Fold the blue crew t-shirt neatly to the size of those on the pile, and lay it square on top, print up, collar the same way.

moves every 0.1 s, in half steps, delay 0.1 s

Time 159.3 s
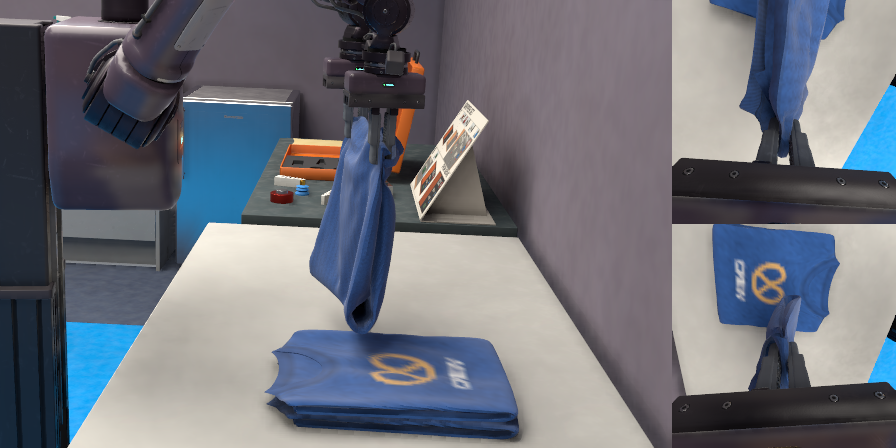C516 R518570571500600501401500486008e471490511 L510569626500600500401500484010e455487679

B489465463
B491472469
B494479477
B497486486
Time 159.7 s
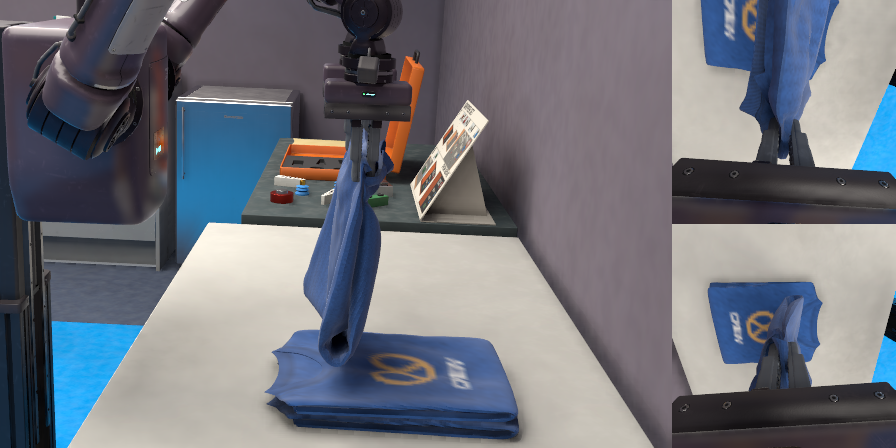C516 R510570539500600501400500499008e455490484 L510569594500600500400500497010e462488653

B499494494
hold
hold
hold
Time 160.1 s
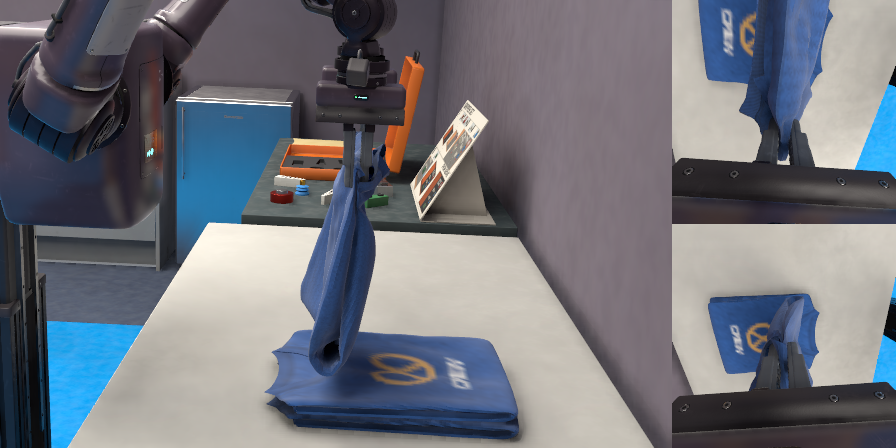C516 R510570535500600500400500501008e454490482 L510569591500600500400500498010e463488651

hold
hold
hold
hold
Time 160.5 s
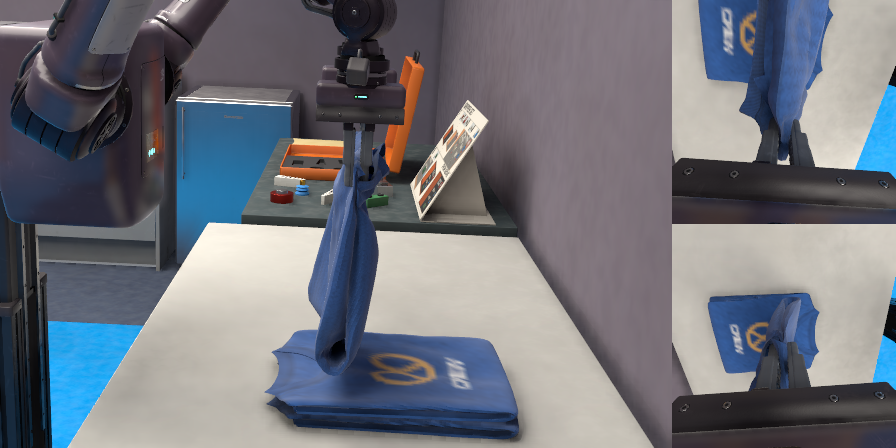C516 R509570535500600500400500501008e454490482 L510569591500600500400500498010e463487651

hold
hold
hold
hold
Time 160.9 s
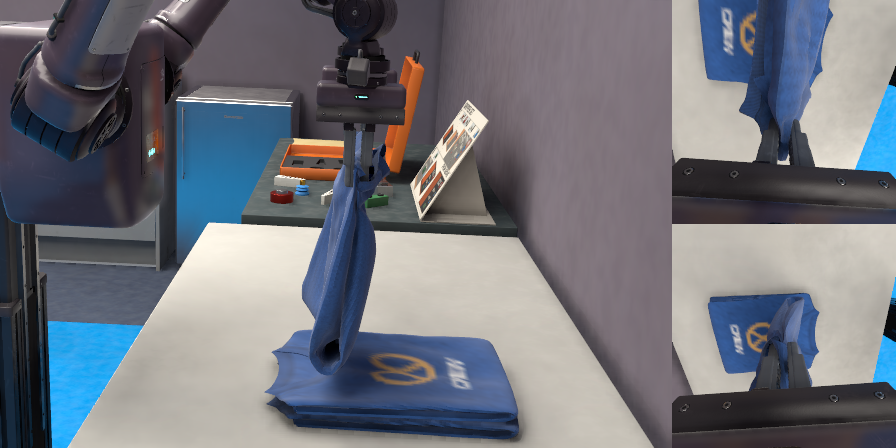C516 R509570535500600500400500501008e454490482 L510569591500600500400500498010e463487651

hold
E509497
E533487
E562475
